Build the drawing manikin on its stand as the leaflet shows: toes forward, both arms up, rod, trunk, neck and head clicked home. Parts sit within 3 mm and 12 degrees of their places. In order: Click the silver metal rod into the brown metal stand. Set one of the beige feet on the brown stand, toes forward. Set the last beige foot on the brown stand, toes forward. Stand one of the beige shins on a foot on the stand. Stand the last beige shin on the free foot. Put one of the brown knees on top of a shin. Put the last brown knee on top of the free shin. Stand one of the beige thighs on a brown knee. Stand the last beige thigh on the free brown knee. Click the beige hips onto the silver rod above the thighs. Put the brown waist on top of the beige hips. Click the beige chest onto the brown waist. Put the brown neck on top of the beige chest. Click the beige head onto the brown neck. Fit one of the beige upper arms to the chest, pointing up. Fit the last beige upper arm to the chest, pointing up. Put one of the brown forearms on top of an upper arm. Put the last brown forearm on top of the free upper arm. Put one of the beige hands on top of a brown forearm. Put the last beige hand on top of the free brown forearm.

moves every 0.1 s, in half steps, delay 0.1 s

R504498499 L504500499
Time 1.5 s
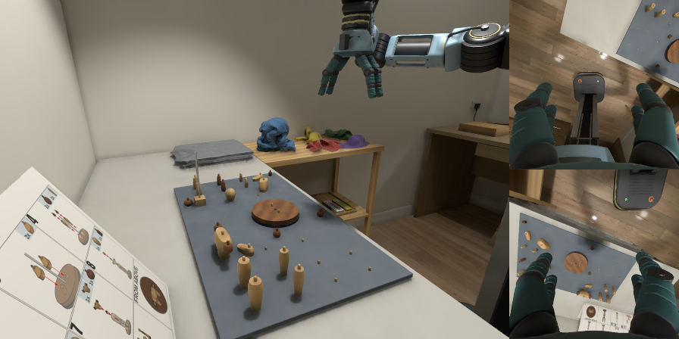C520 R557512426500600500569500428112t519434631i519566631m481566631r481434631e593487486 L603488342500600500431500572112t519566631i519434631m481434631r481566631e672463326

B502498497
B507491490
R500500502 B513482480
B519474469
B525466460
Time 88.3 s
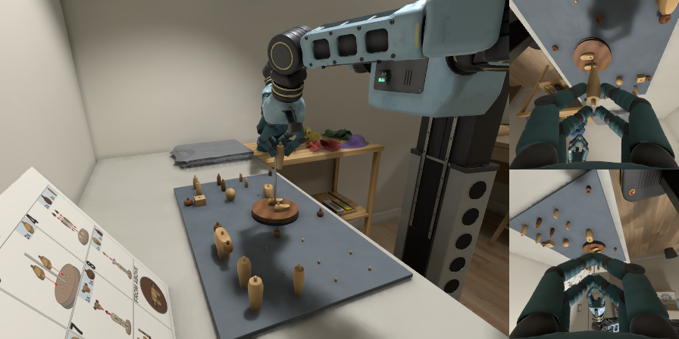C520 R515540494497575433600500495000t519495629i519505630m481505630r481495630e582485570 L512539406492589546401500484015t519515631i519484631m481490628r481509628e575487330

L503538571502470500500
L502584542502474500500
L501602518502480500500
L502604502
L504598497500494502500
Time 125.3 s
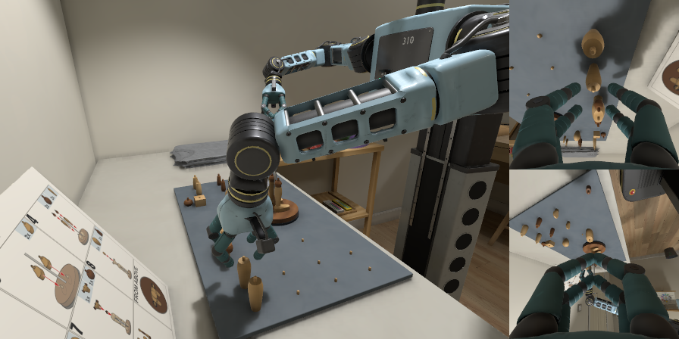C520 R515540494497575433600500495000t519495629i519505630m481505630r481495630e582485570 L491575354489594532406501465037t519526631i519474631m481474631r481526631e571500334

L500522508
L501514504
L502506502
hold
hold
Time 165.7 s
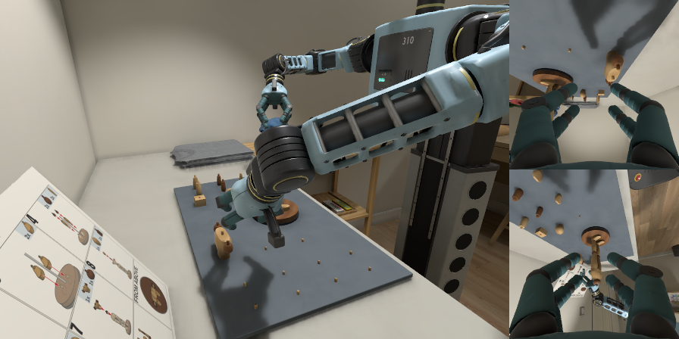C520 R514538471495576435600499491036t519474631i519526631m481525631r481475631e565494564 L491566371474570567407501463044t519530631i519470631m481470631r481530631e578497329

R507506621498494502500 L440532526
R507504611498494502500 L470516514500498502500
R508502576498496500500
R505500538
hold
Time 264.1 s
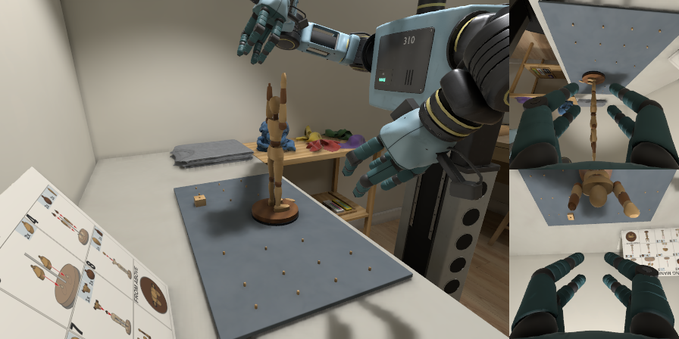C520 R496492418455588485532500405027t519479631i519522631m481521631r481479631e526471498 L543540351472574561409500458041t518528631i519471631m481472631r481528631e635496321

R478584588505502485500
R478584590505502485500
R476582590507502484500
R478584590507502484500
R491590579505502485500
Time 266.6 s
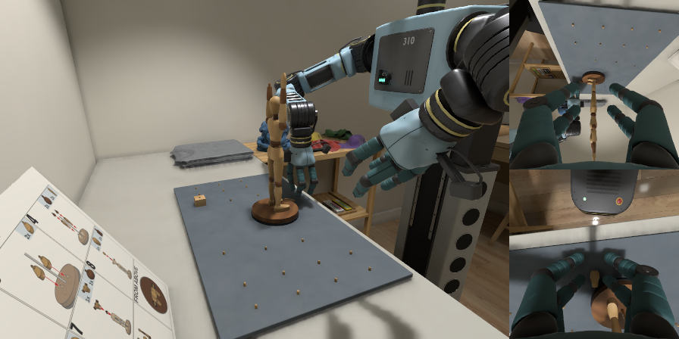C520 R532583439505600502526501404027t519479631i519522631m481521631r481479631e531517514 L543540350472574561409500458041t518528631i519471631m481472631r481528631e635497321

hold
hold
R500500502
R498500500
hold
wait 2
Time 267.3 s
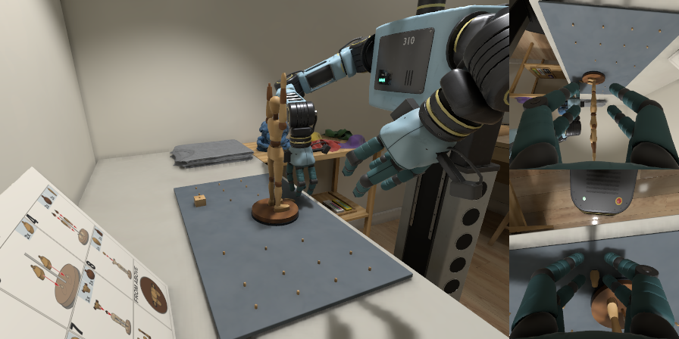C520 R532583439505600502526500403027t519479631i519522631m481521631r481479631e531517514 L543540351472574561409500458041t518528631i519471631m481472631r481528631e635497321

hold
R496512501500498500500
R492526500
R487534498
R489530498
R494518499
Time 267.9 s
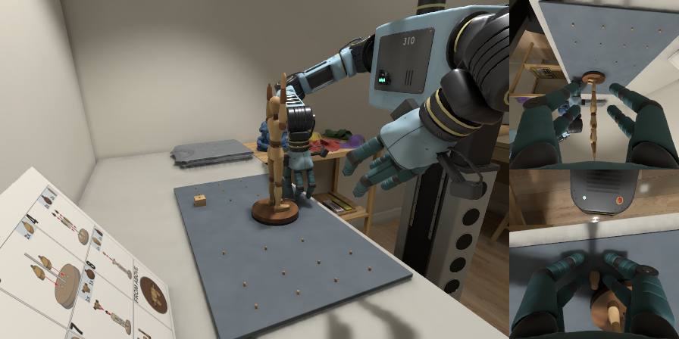C520 R530587439505600502527500404027t519479631i519522631m481521631r481479631e532518513 L543540350472574561409500458041t518528631i519471631m481472631r481528631e635497321

hold
hold
hold
R500500502t500505500i500494500m500495500r500505500
R498502502
Rt500505500i500494500m500495500r500505500
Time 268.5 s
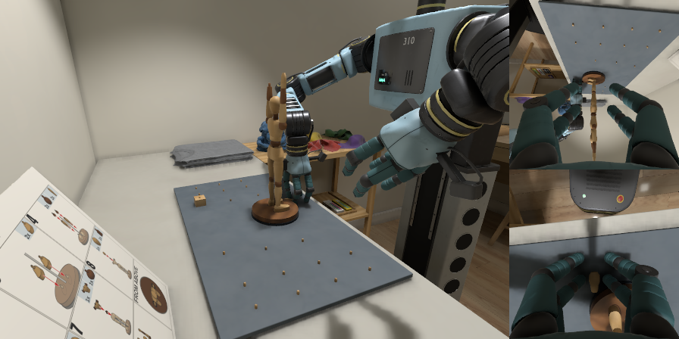C520 R529589438505600502527500404025t519480631i519521631m481520631r481480631e532519512 L543540351472574561409500458041t518528631i519471631m481472631r481528631e635497321

R500502500t500505500i500495500m500495500r500505500
Rt500502499i500497499m500498499r500503499
Rt500503499i500496499m500497499r500504499
Ri500496499m500497499r500504499
Ri500497499r500504499
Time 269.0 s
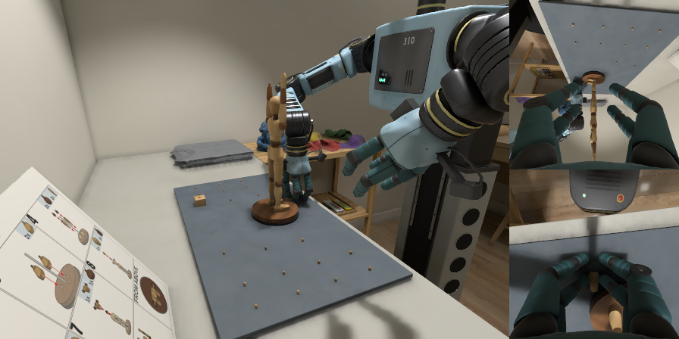C520 R529589438505600502527500404011t519486631i519513631m481515630r481485631e532519512 L543540351472574561409500458041t518528631i519471631m481472631r481528631e635497321

hold
hold
R501500516500488500500
R501502528500476498500
R499502539500466498500e497480529
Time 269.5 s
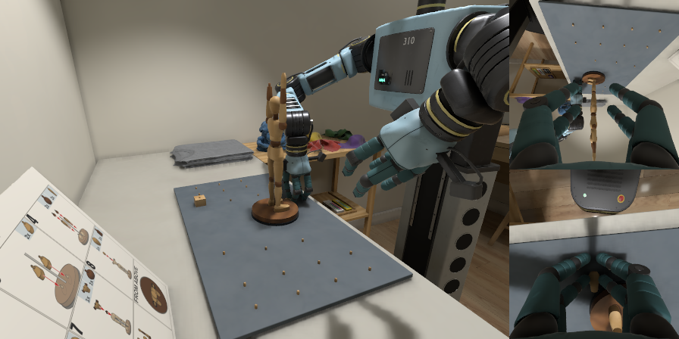C520 R529589439505600502530500405007t519488630i519511630m481514630r481486631e532519513 L543540350472574561409500458041t518528631i519471631m481472631r481528631e635497321

R500502541500464498500e499482529
R496502542500462500500
R496502542500462500500
R495502540500462500500
R495500540500464500500
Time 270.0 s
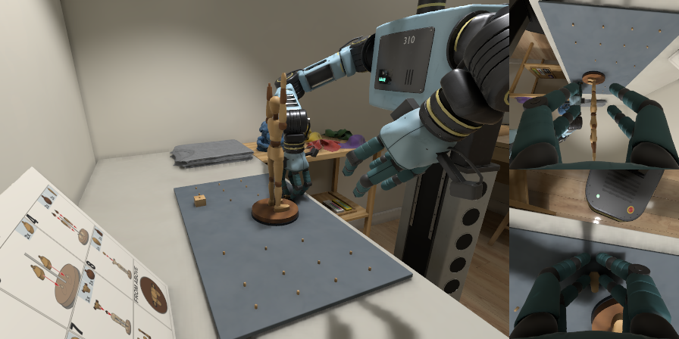C520 R528589447504600502555500416007t519488630i519511630m481515631r481487630e532515519 L543540350471574561409500458041t518528631i519471631m481472631r481528631e635496321

R495500540502464500500
R495500540502464500500
R496502533502468500500
R497500527500476500500
R499500516500486500500
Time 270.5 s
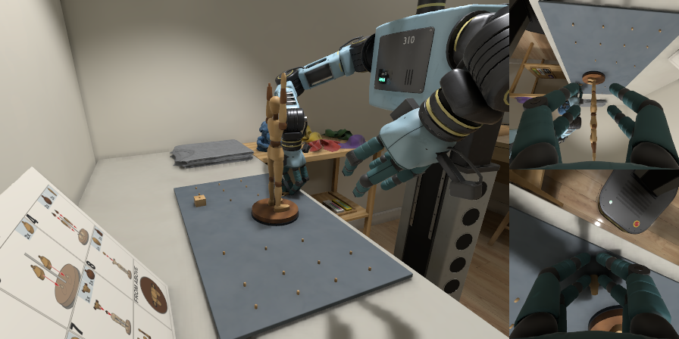C520 R527589455503600504574500433007t519488630i519511630m481513630r481488630e533513525 L543540351472574561409500458041t518528631i519471631m481472631r481528631e635496321

hold
Rm500499500
R500500502
Rt500501500
hold
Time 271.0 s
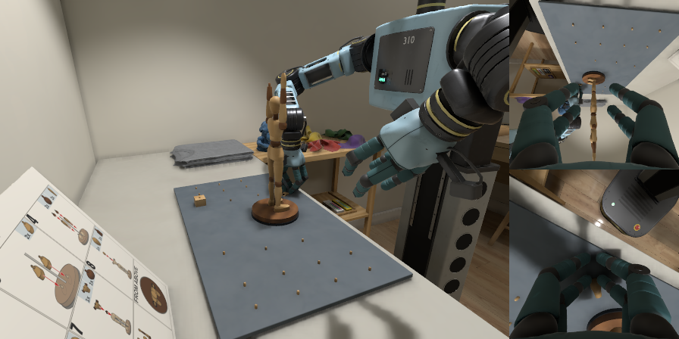C520 R527589456503600504577500436007t519488630i519511630m481512630r481489630e533512527 L543540350472574561409500458041t518528631i519471631m481472631r481528631e635496321

Rt500499500
Rt500495501i500505501m500504501r500495501
Rt500491501i500510501m500509501r500490501
Rt500490501i500512501m500511501r500489501
Rt500493500m500511501r500490501
Rm500509501r500492501
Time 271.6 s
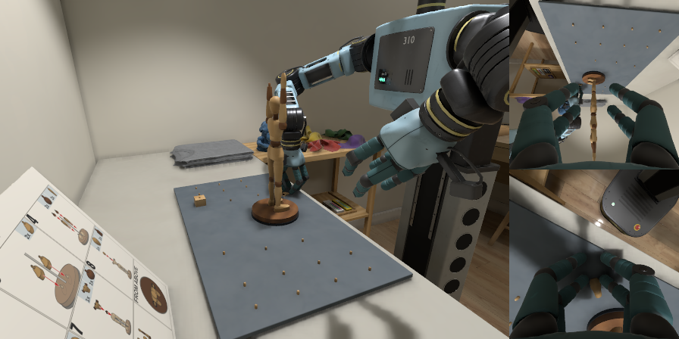C520 R527589456503600504577500436022t519480631i519518631m481517630r481482630e533512527 L543540350472574561409500458041t518528631i519471631m481472631r481528631e635496321

Rm500507501r500493501
hold
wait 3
R500500502r500498500
R500496502r500499500
R500490502m500501500
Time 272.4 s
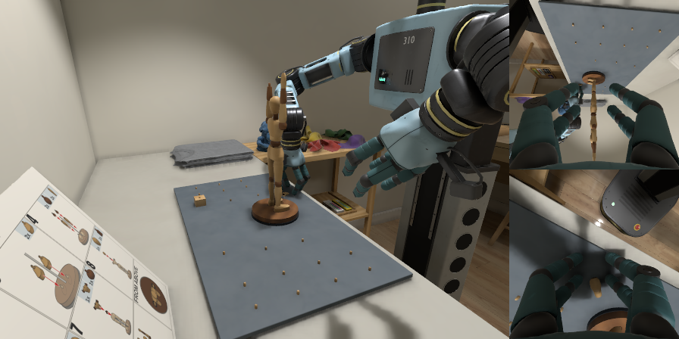C520 R527589456503600504577500436030t519477631i519523631m481525631r481474631e533512527 L543540351472574561409500458041t518528631i519471631m481472631r481528631e635496321

R500478498r500502500
R494460491m500498500
R492456487m500497500r500502500
R492468491500498500500
Rr500501500
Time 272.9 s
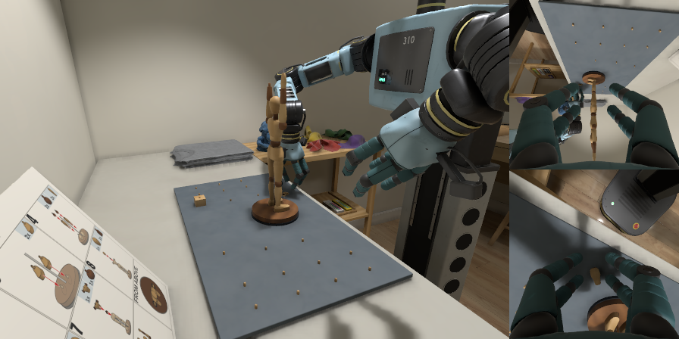C520 R526583454503600504577500436030t519477631i519523631m481524631r481476631e532510527 L543540351472574561409500458041t518528631i519471631m481472631r481528631e635496321

hold
hold
R497500496504486497500
R493502493507472495500
R488504488509462494500
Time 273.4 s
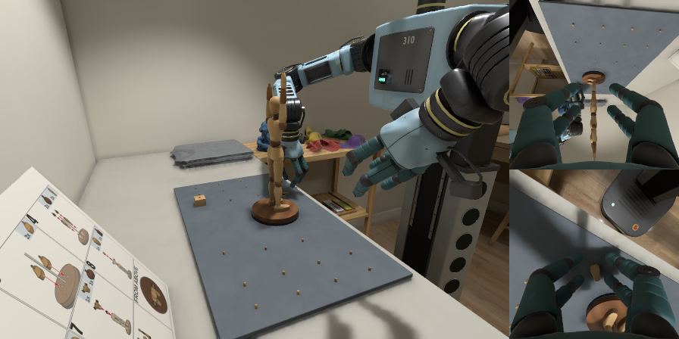C520 R525582454504600505580500440030t519477631i519523631m481523631r481477631e532510526 L543540351472574561409500458041t518528631i519471631m481472631r481528631e635496321

R488504488509460494500
R492502491506472497500
hold
hold
hold
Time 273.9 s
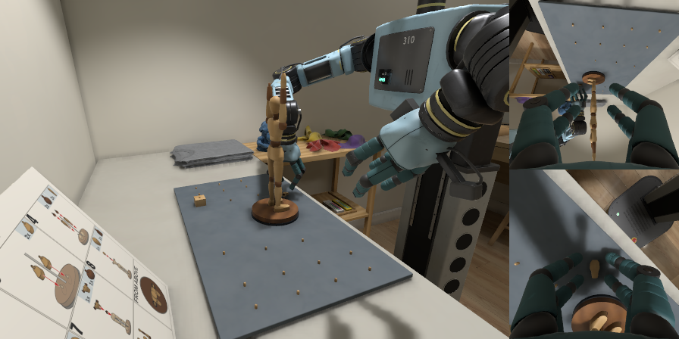C520 R523583452506599511591500458030t519477631i519523631m481523631r481477631e530509520 L543540350472574561409500458041t518528631i519471631m481472631r481528631e635496321

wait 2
R500514498
R499528494
R498536490
R499530492
R499518496
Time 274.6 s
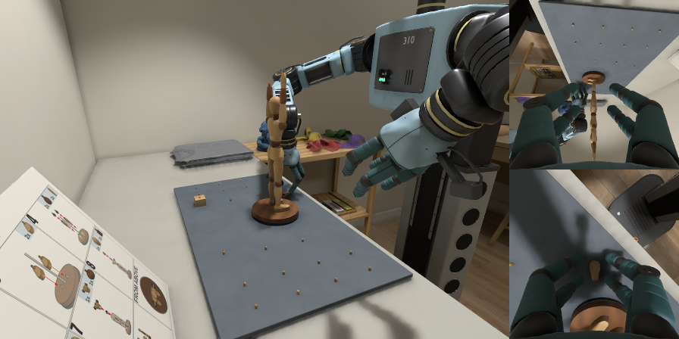C520 R522586451505599511591500458030t519477631i519523631m481523631r481477631e530511518 L543540351472574561409500458041t518528631i519471631m481472631r481528631e635496321

hold
hold
hold
R502502502t500505500i500495500m500495500r500505500
hold
Rt500505500i500495500m500495500r500505500
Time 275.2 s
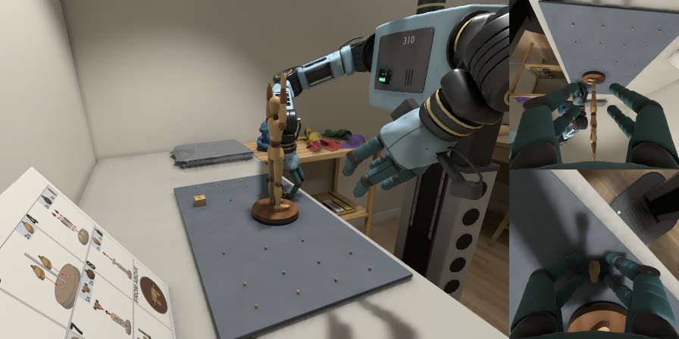C520 R522589450505599511591500458028t519478631i519522631m481522631r481477631e530512517 L543540351472574561409500458041t518528631i519471631m481472631r481528631e635496321

R500502502t500505500i500495500m500495500r500505500
Rt500505500i500495500m500495500r500505500
Rt500505500i500495500m500495500r500505500
Rt500505500i500495500m500494500r500505500
Rt500504500i500495500r500505500
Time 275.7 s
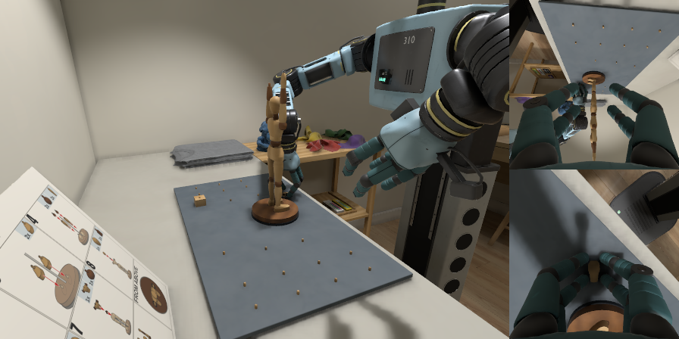C520 R522589450505599511591500458012t519486631i519515631m481517631r481485631e530512517 L543540350472574561409500458041t518528631i519471631m481472631r481528631e635496321

Rm500494500r500504500
Rt500502499i500496499m500496499r500503499
hold
hold
hold
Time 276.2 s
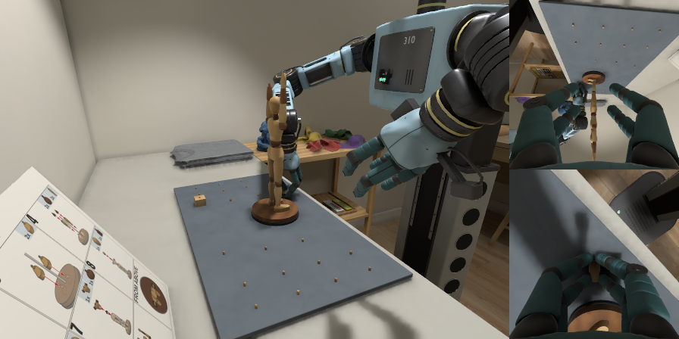C520 R522589450505599510591500458002t519491630i519509631m481513631r481489631e530512517 L543540350472574561409500458041t518528631i519471631m481472631r481528631e635496321

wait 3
R496494499
R487486496
R467478496m500497499
R445476502
R427482512
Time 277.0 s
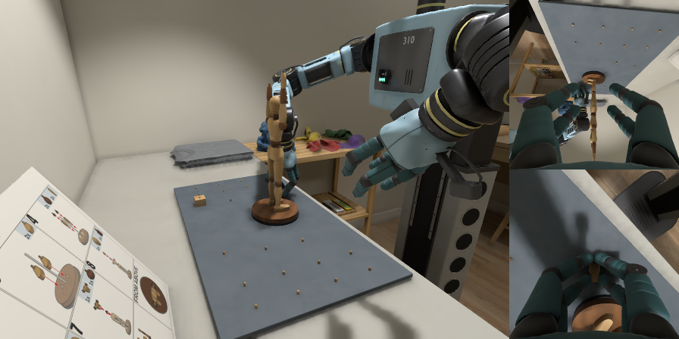C520 R519586449505599511591500458001t519491630i519508630m481513631r481488631e530511516 L543540351472574561409500458041t518528631i519471631m481472631r481528631e635496321

R416492520
R423498523
R439502520
R464508513
R485512507
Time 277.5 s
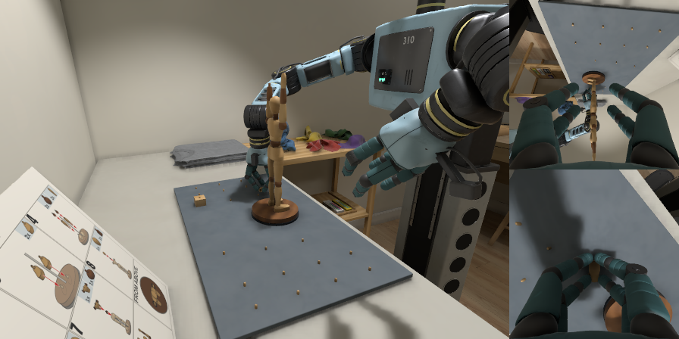C520 R503585453506599511591499457001t519491630i519508630m481513631r481488631e529509515 L543540351472574561409500458041t518528631i519471631m481472631r481528631e635496321

R498514502
R502512502
R500508502
hold
hold
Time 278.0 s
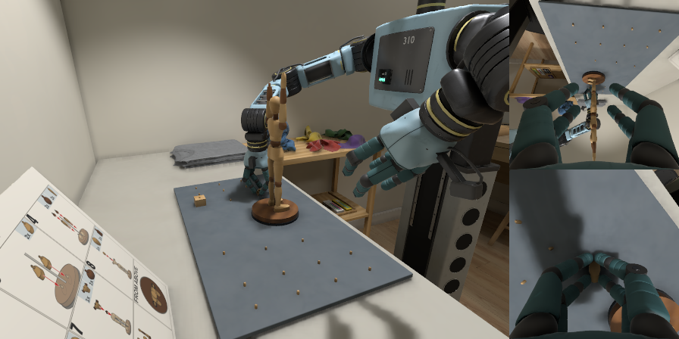C520 R502588453505599511591500458001t519491630i519508630m481513631r481488631e529510514 L543540350472574561409500458041t518528631i519471631m481472631r481528631e635496321

hold
R500484502500496500500e496488501
R498464502500490500500e493476503
R490442502500476500500
R484430501500464500500
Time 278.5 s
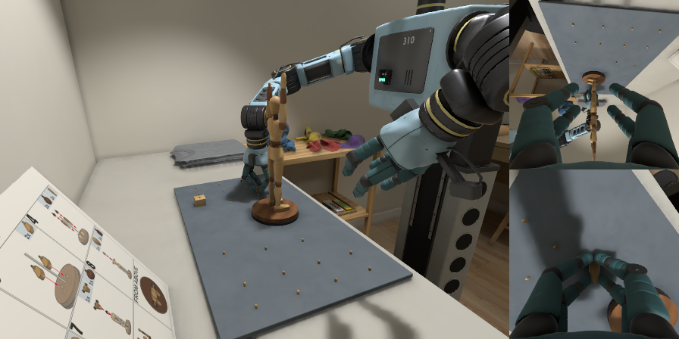C520 R501584453505599511592500461001t519491630i519508630m481513631r481488631e528509514 L543540350472574561409500458041t518528631i519471631m481472631r481528631e635497321

R476422501500456500500
R471420499500454500500
R465422498500452500500
R460426495500452500500
R456426494500452500500
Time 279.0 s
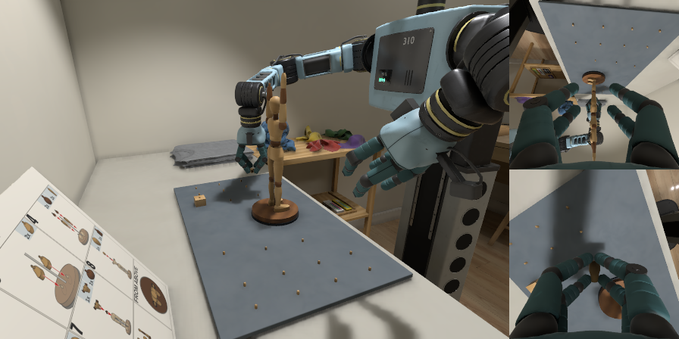C520 R495568452501599512600500492001t519491630i519508630m481513631r481488631e526501515 L543540351472574561409500458041t518528631i519471631m481472631r481528631e635497321

R454426494500452500500
R454426494500452502500
R452426495500452502500
R454428492500452502500
R456428492500452500500
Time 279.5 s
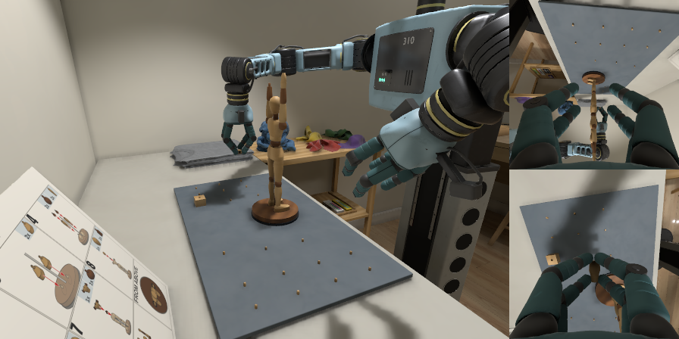C520 R485553451497599511596500528001t519491630i519508630m481513631r481488631e525493512 L543540351472574561409500458041t518528631i519471631m481472631r481528631e635497321

R460426491500452500500
R465422488500452500500
R475418486500452502500
R483418485500452502500
R495420483503452506500
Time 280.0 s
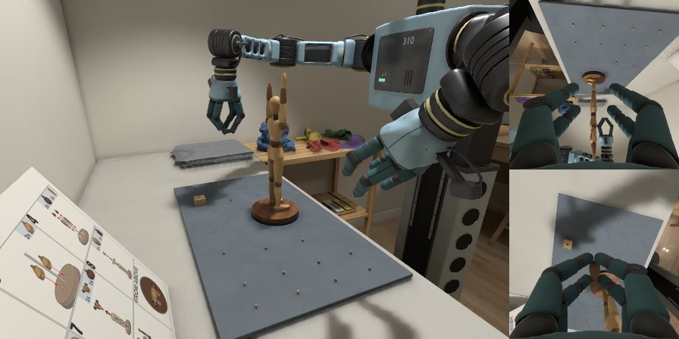C520 R477536448493599510580500560001t519491630i519508630m481513631r481488631e524486506 L543540350472574561409500458041t518528631i519471631m481472631r481528631e635497321

R503424483506456509500
R511436484513462516500
R513446485519470523500
R518454486522474530500
R522454486523476534500
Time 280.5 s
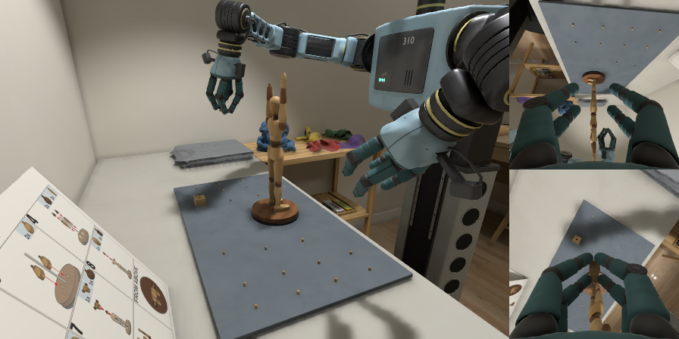C520 R477522444480597514559500581001t519491630i519508630m481513631r481488631e525478503 L543540351472574561409500458041t518528631i519471631m481472631r481528631e635497321

R524454485523476536500
R524456487521476537500
R524458487519476535500
R524460489517476535500
R524458489517476537500
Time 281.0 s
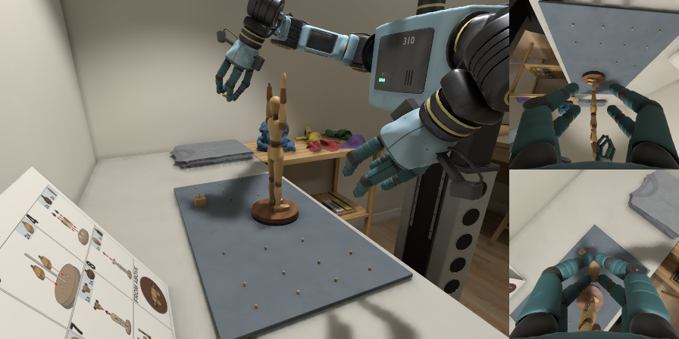C520 R481512441452585523543500590001t519491630i519508630m481513631r481488631e527471502 L543540350472574561409500458041t518528631i519471631m481472631r481528631e635497321

R526458489515476538500
R527460491513476538500
R525460491511476539500
R525462491511476539500
R525462491509476539500
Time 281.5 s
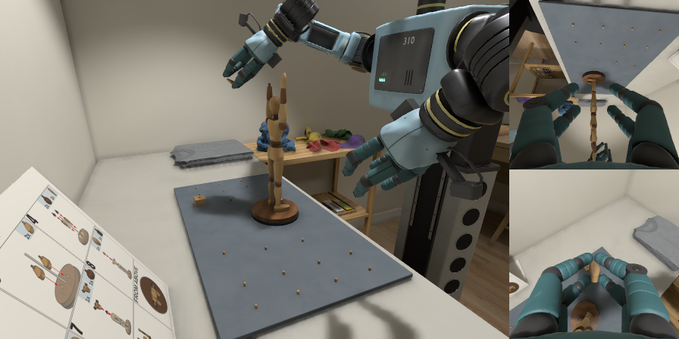C520 R485503438426564520526500597001t519491630i519508630m481513631r481488631e529465504 L543540350472574561409500458041t518528631i519471631m481472631r481528631e635497321

R527462491508474541500
R529462492506474542500
R529464494504476542500
R529466494504476540500e514474508
R531468494502476540500e521460504
